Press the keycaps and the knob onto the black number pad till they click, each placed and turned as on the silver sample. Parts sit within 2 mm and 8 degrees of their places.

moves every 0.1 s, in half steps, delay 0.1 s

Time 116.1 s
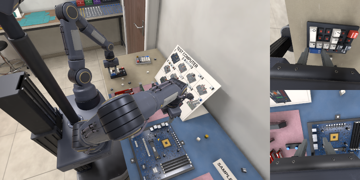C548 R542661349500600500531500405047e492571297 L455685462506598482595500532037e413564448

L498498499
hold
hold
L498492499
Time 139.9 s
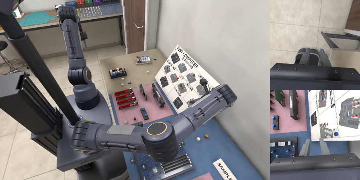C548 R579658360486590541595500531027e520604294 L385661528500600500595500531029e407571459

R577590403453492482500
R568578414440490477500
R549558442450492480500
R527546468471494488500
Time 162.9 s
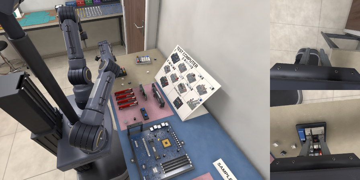C548 R456682474518598506469499595028e466615394 L385661528500600500595500531029e407571459

hold
hold
R497492498
R498476499
R500454497
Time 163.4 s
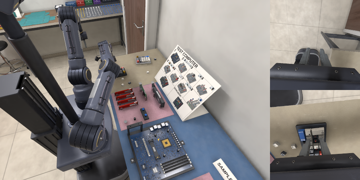C548 R456681474518598506469500595028e466615394 L385661528500600500595500531029e407571459

R500442497
R498452496
R500472497
R500490497
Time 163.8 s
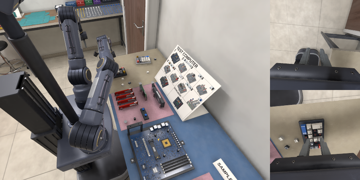C548 R456671474518598506469500595028e464611393 L385661528500600500595500531029e407571459

hold
hold
hold
B500496500
B500486500
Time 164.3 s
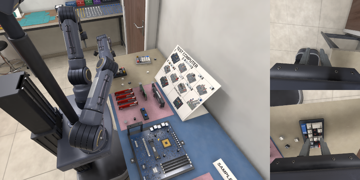C548 R456671474518598506469500595028e464611393 L385662528500600500595500531029e407571458

B499472499
B498458499
R499496492501500498500 B498447498
B498440498
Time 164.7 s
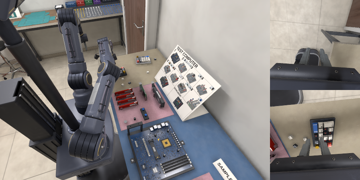C548 R460671461518598506469500595028e468611383 L390661515500600500595500531029e410570449

B498440498
B498441499
B498449499
B499459499
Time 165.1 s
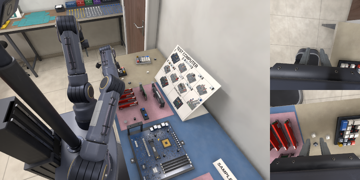C548 R469671434518598506470500595028e476611354 L399661489500600500595500531029e420571420

B499472499
B500486499
hold
hold
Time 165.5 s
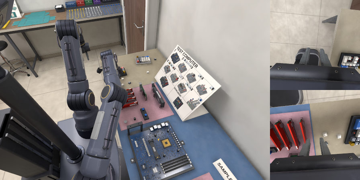C548 R471671427518598506470500595028e478611347 L401661482500600500595500530029e422571413

hold
hold
hold
R500498497
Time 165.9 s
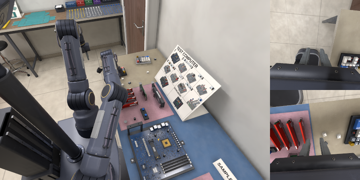C548 R471671427518598506470500595028e478611347 L401661482500600500595500530029e422571413

hold
hold
R512494484500510500500
R528490466500524500500
R556490437500548500500
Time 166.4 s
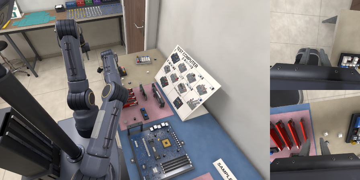C548 R473671425519598505475500597028e479610346 L401661482500600500595500530029e422571413

R576496410500566500500
R589498397500574500500
R591498393500578500500
R591498393499578502500e572464432
